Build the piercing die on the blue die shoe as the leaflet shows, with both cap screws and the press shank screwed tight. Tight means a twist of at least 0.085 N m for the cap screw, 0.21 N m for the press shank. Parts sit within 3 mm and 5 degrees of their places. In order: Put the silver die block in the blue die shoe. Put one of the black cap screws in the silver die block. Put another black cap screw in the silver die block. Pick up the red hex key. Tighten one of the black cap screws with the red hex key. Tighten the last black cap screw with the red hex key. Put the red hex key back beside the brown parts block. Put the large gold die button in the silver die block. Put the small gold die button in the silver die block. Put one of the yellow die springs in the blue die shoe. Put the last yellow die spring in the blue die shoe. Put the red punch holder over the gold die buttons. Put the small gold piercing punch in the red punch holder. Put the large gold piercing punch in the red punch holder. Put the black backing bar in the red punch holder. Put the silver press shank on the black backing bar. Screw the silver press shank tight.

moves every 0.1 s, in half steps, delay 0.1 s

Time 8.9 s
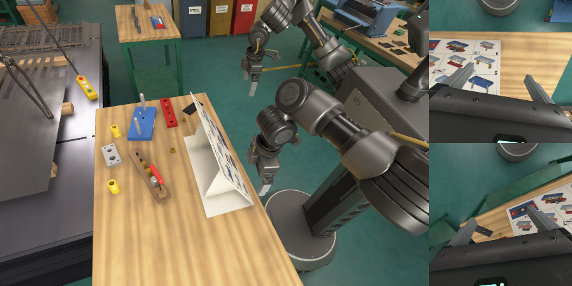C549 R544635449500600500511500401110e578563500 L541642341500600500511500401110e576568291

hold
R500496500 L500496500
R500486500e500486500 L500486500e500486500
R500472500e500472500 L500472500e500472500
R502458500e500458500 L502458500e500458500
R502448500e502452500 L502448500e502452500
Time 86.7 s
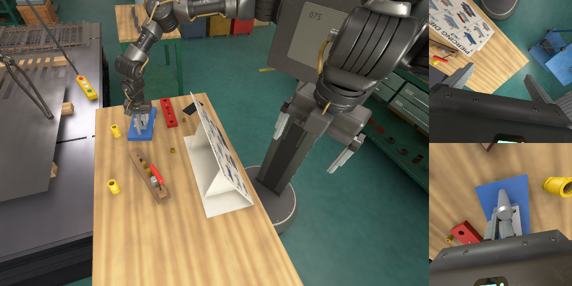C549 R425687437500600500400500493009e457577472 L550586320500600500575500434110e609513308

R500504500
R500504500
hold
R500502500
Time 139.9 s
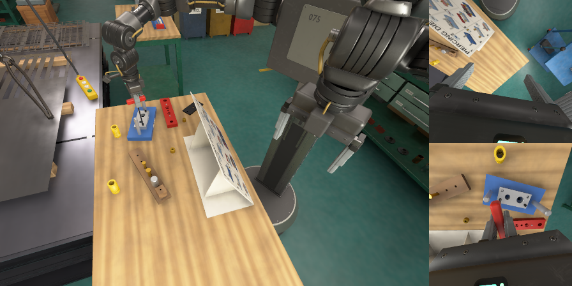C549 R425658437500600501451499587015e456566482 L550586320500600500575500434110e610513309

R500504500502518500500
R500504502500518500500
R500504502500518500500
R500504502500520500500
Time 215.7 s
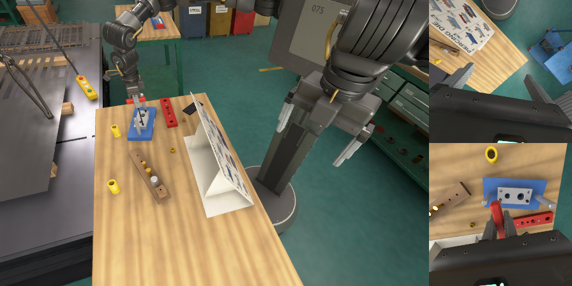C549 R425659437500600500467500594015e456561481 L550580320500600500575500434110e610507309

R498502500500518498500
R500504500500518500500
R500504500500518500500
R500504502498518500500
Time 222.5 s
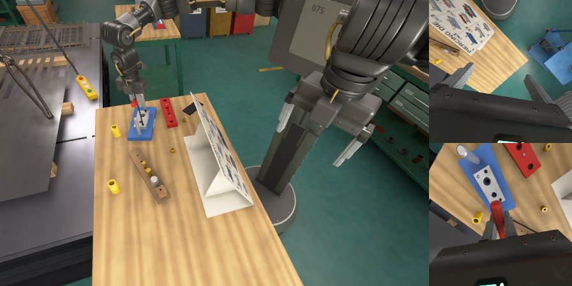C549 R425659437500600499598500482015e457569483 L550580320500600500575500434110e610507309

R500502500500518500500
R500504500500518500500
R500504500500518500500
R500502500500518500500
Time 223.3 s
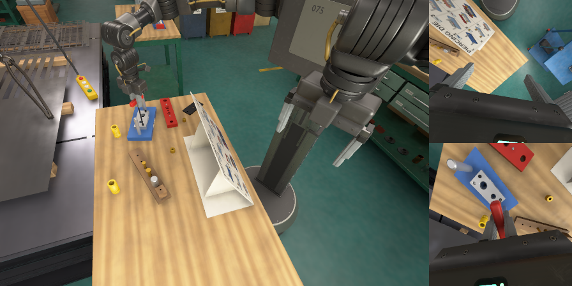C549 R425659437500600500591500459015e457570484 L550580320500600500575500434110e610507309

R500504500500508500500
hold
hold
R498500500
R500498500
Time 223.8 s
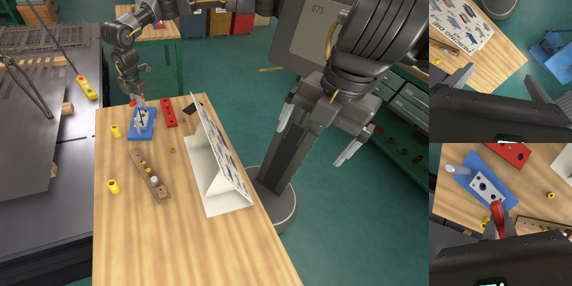C549 R425659437500600500589500454015e457570484 L550580320500600500575500434110e610507309

R500494500
R500492500
R500490500
hold
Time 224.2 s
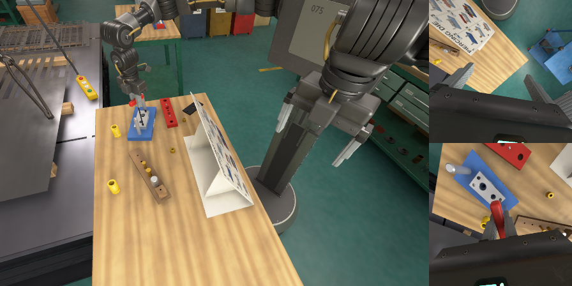C549 R425658437501600500589499455015e457570484 L550580320500600500575500434110e610507309

hold
hold
R500498500500494500500e498490498
R500500500500464500500
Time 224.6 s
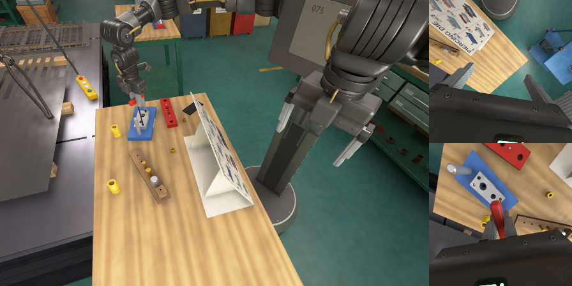C549 R425657437500600500589500455015e457570484 L550580320500600500575500434110e610507309

R500498500500430500500
R500498500500408500500
R500498500500404500500e497486494
R500500498500404500500
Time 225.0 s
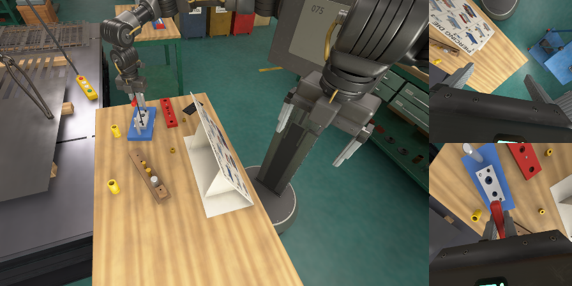C549 R425657437500600500600500499015e457568483 L550580320500600500575500434110e610507309

R500500500500402500500
R502500500500402502500
R502498500500402500500
R502498500500402500500
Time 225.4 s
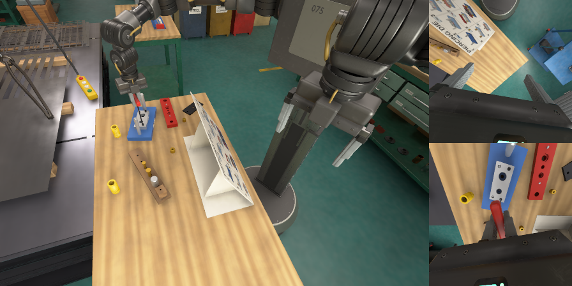C549 R425657437500600500580500560015e457566483 L550580320500600500575500434110e610507309

R502498500500402500500
R500500500500402500500e499484496
R500500500500402500500
R500500498500400500500
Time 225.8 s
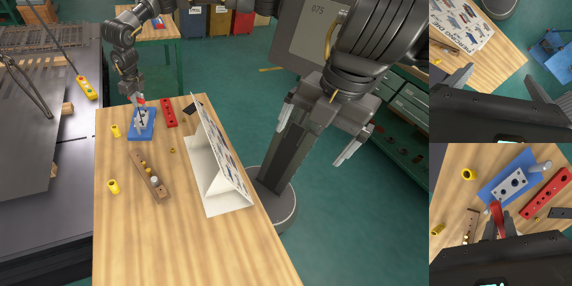C549 R425657437500600500528500596015e456564482 L550580320500600500575500434110e610507309

R500500500500402500500
R500498500500402500500
R500498502500408500500
R500500502498438500500
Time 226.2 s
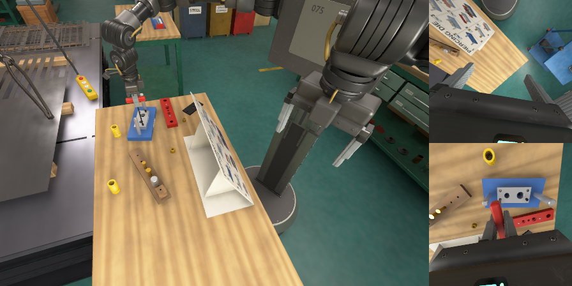C549 R425657437500600501464500593015e456562481 L550580320500600500575500434110e610507309

R500500502
R500500502500494500500
hold
hold
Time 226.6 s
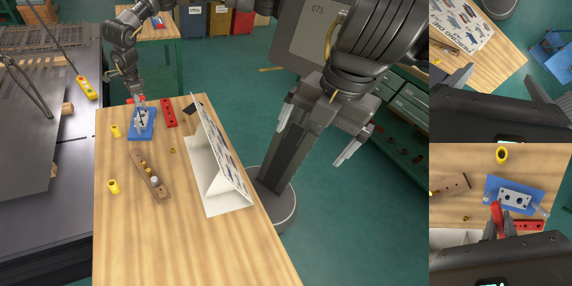C549 R424657437500600500446500584015e456561482 L550580320500600500575500434110e610507309

hold
R502498500
hold
R502498500
R502500500
hold
R502500500
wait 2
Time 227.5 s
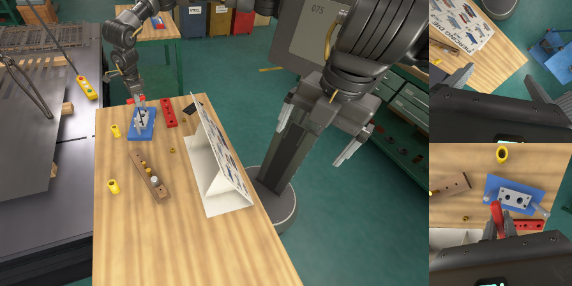C549 R425657437500600500446500584015e456561481 L550580320500600500575500434110e610507309

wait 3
R502502500
R502504500
R502506500
R500504500
R500504500
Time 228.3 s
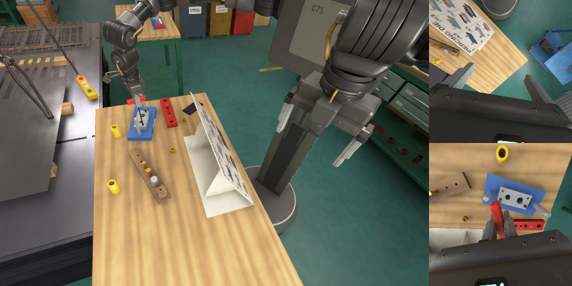C549 R425658437500600500446500584015e456562481 L550580320500600500575500434110e610507309

hold
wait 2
R500506500
R500504500
hold
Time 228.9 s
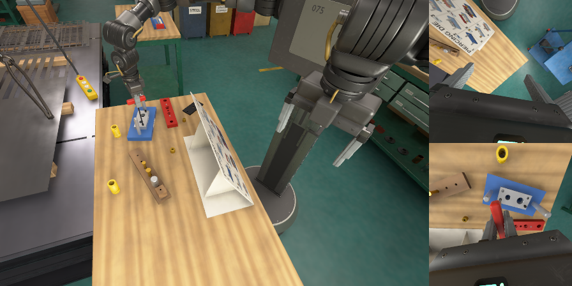C549 R425658437500600500446499584015e456562481 L550580320500600500575500434110e610507309

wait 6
R498498500
R498496500
R500494500
R502492500
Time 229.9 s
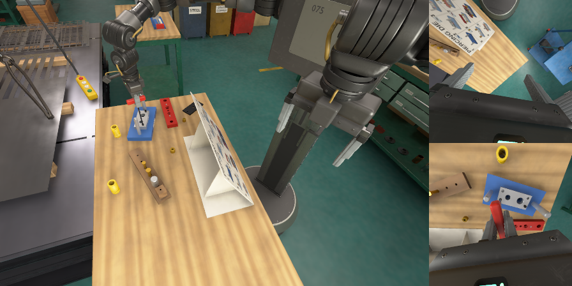C549 R425658437500600500446500584015e456562481 L550580320500600500575500434110e610507309

R502492500
hold
hold
hold
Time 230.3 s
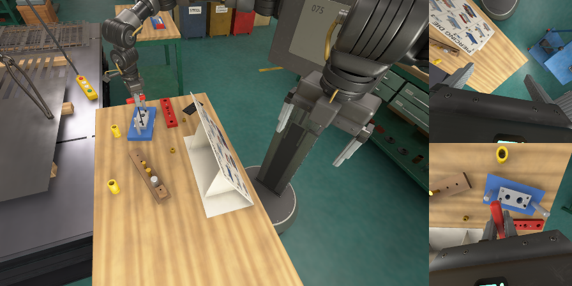C549 R425657437500600500446500584015e456561482 L550580320500600500575500434110e610507309

R500498500500482500500
R500498500500450500500
R500498500500424500500
R502500500500414500500
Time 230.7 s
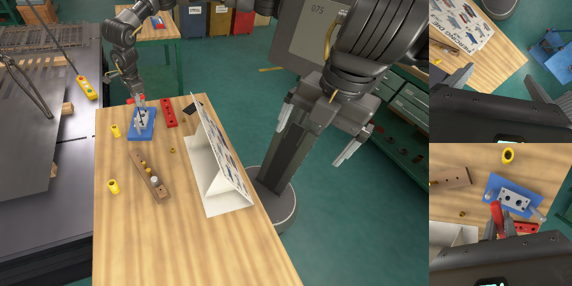C549 R425657437500600500430500572015e456561481 L550580320500600500575500434110e610507309

R500498500500430500500
R500500500500460500500
hold
hold
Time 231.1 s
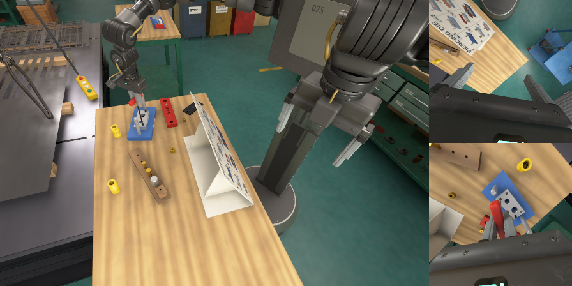C549 R425657437500600500408500540015e456560481 L550580320500600500575500434110e610507309

hold
R500498500500500500500
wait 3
R502500502
hold
hold
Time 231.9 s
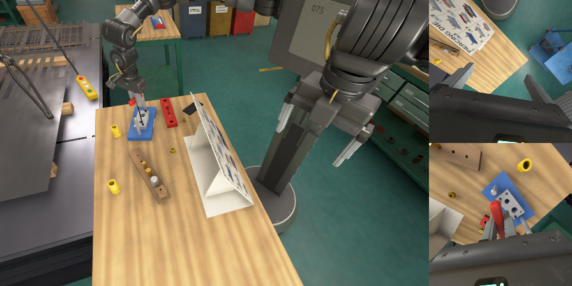C549 R425657437500600500408500540015e456560481 L550580320500600500575500434110e610507309

hold
hold
hold
hold
hold
hold
R502498500
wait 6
R498500500
hold
hold
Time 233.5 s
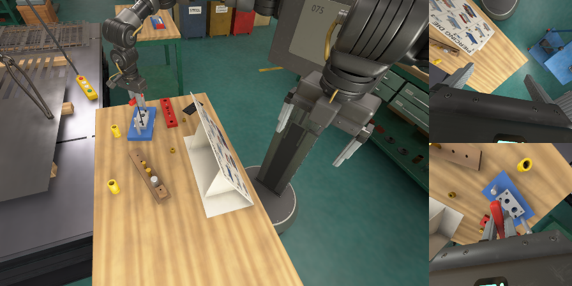C549 R425657437500600500408500540015e456560481 L550580320500600500575500434110e610507309

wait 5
R502502500
R502504500
R500504500
R500504500
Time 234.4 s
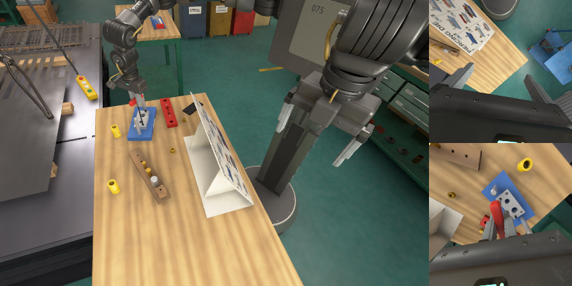C549 R425657437500600500408500540015e456560481 L550580320500600500575500434110e610507309

R500504500
R502506500
R500504502
R500504500
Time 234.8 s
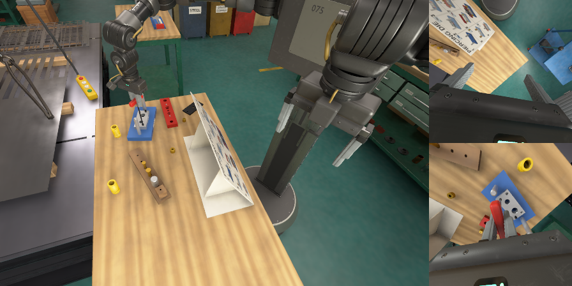C549 R425658437500600500408500540015e456560481 L550580320500600500575500434110e610507309

R500504500
R500504500
R500506500
hold
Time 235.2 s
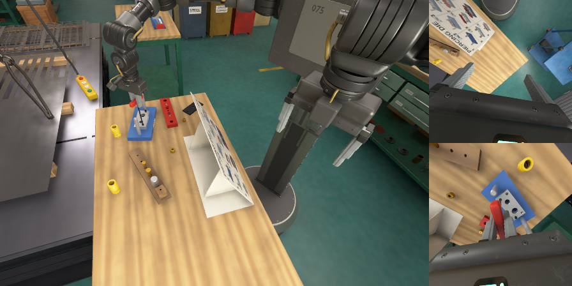C549 R425659437500600500408500540015e456561480 L550580320500600500575500434110e610507309

R500504500
hold
hold
hold
hold
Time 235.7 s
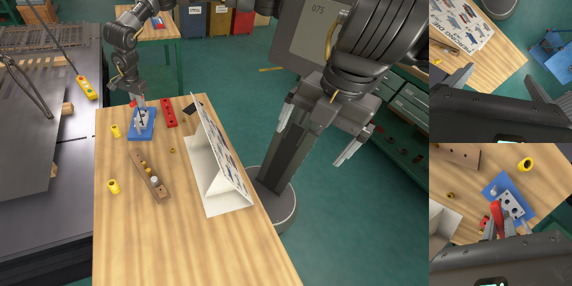C549 R425659437500600500408500540015e456561480 L550580320500600500575500434110e610507309

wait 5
R500502500
hold
R500500500
R500500500500502500500
R500500500500506500500
R500500500500512500500
R500500500500514500500
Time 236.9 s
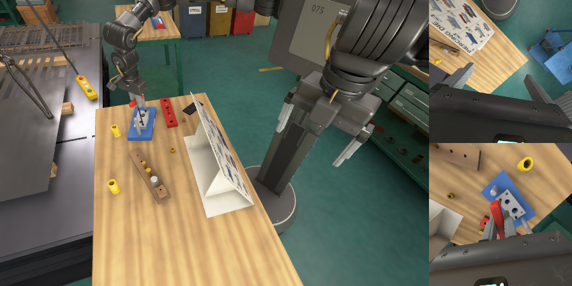C549 R425659437500600500409500541015e456561480 L550580320500600500575500434110e610507309

R500500500500514500500
R500500500500512500500
R500500500500512500500
R500500500500512500500
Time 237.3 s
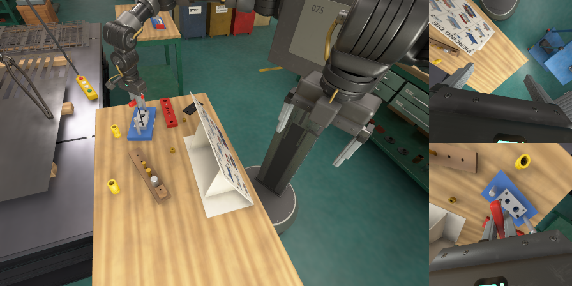C549 R425659437500600501413500549015e456561480 L550580320500600500575500434110e610507309

R500500500500514500500
R500500500500514500500
R500500500500514500500
R500502500500512500500
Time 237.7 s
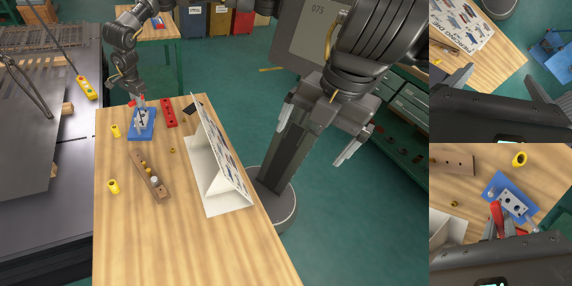C549 R425659437500600501417500556015e456561480 L550580320500600500575500434110e610507309

R502500500500512502500
R502500500500512502500
R500500500500514500500
R500500500500514500500
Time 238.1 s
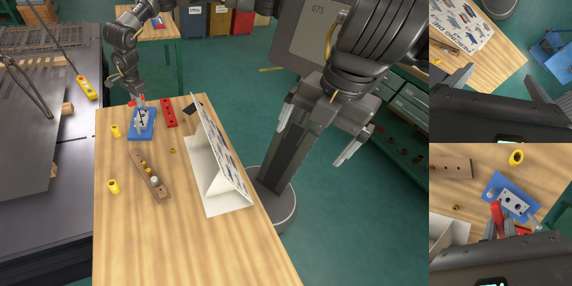C549 R425659437500600501422499563015e456562481 L550580320500600500575500434110e610507309

R500500500500514500500
R500500500500512500500
R500500500500512500500
R500500500500512500500
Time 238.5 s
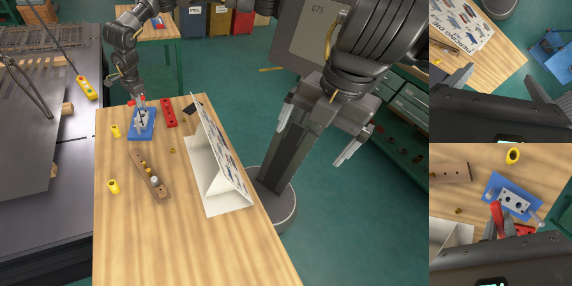C549 R425659437500600500428500570015e456562481 L550580320500600500575500434110e610507309

R500500500500514500500
R500500500500514500500
R500500500500514500500
R500500500500512500500
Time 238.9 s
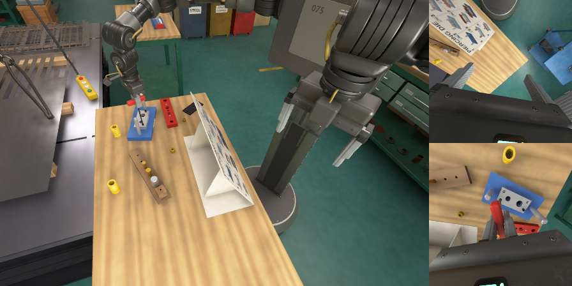C549 R425659437500600501435500576015e456562481 L550580320500600500575500434110e610507309

R500500500500512500500
R502502500500512502500
R502502500500514502500
R500500500500514500500
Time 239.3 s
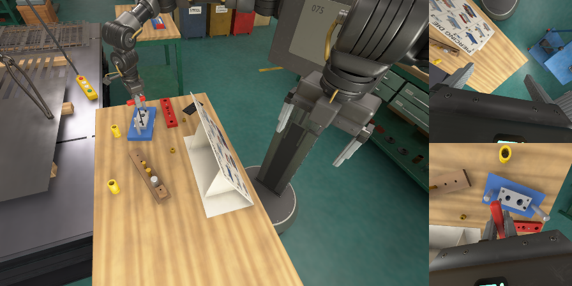C549 R425659437500600501441500581015e456563481 L550580320500600500575500434110e610507309

R498500500500512498500
R500500500500512500500
R500500500500512500500
R500500500500514500500
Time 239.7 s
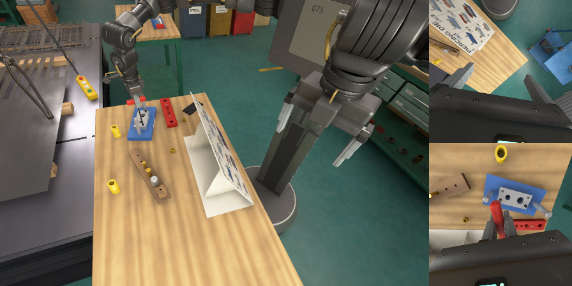C549 R425659437501600501449500586015e456563481 L550580320500600500575500434110e610507309

R500500500500514500500
R502500500500512502500
R500500500500512500500
R500500500500514500500
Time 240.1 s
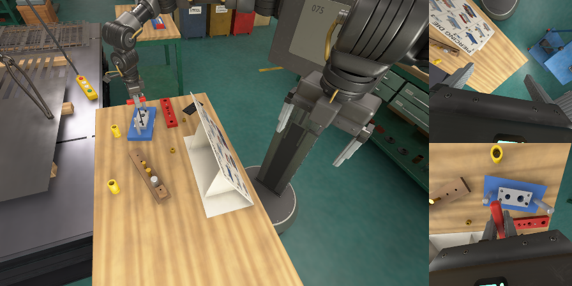C549 R425659437500600501457499590015e456563481 L550580320500600500575500434110e610507309

R500500500500514500500
R500500500500512500500
R500500500500512500500
R500500500500512500500
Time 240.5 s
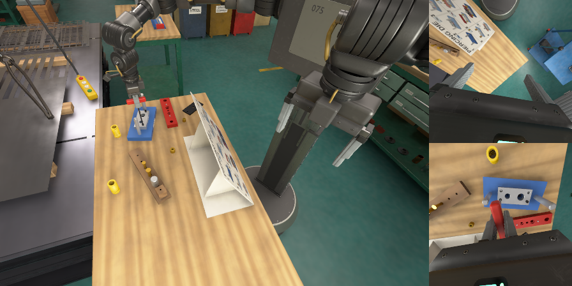C549 R425659437500600500465500594015e456564481 L550580320500600500575500434110e610507309

R500500500500514500500
R501502504498514500500
R500500500500514500500
R500500500500512500500
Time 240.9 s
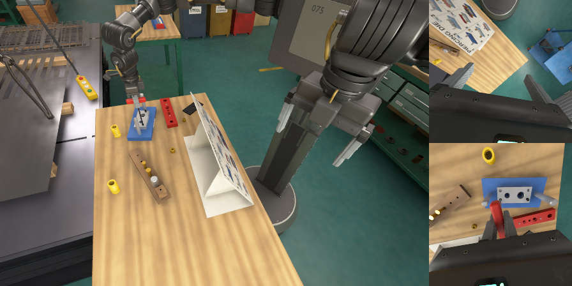C549 R425659437501600500473500596015e456564482 L550580320500600500575500434110e610507309

R500500498502512500500
R500500500500512500500
R502500500500514502500
R502500500500514502500
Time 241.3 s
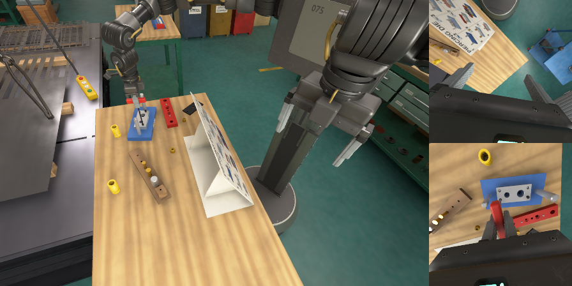C549 R425659437501600500481500598015e456564481 L550580320500600500575500434110e610507309

R500500500500514500500
R500500500500512500500
R500500500500512500500
R500500500500512500500
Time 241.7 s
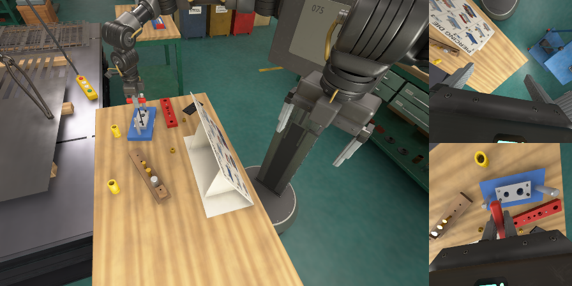C549 R425659437500600500490500600015e456565482 L550580320500600500575500434110e610507309

R500500500500514500500
R500500500500514500500
R500500500500512500500
R500502500500512500500
